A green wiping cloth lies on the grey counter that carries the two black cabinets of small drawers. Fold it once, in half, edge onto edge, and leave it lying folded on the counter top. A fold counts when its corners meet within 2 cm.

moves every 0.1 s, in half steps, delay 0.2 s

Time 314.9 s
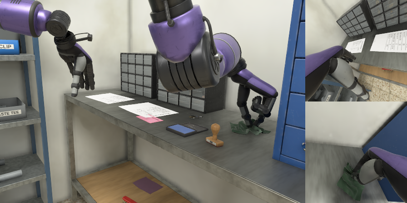C513 R608579488499600500599501488000t527570716i529596717m512579610r482575598l461573589e520511377 L414555542500600500488500401168t526519716i537318718m507317719r478316713l451319680e292456479

R500490498r500499506e511488526
R498486498t500490501i499509501m500500504r500500504l500500503
R498478498t500493500i499506500m500500504r500500504l501500503
R496472499t500494500i499506500m500500504r500500504l501500503
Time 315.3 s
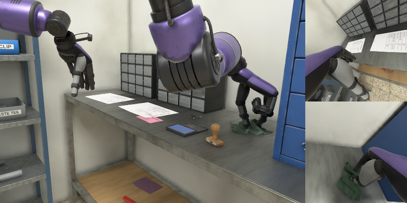C513 R608578488500600500599500488009t526557717i527607719m511577623r482571609l462570599e521511377 L414555542500600500488500401168t526519716i537318718m507317719r478316713l451319680e292456479

R492468499t500495500i499505500m500500504r500500503l501500503
R490468499t500495500i499506500r500499503l501499502
R488474498t500494500i499507500m500499502l501499502
R486480500
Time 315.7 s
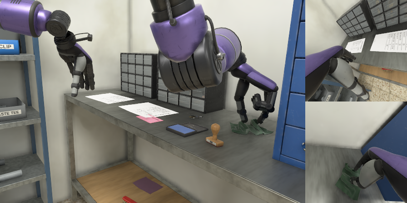C513 R608573488500600501599500488020t526549717i527614719m511577628r482571614l462570602e521511376 L414555542500600500488500401168t526519716i537318718m507317719r478316713l451319680e292456479

R486486500t501494500i500506500
R486492500m499500500
R486498500t500494500i500506500
R488500498
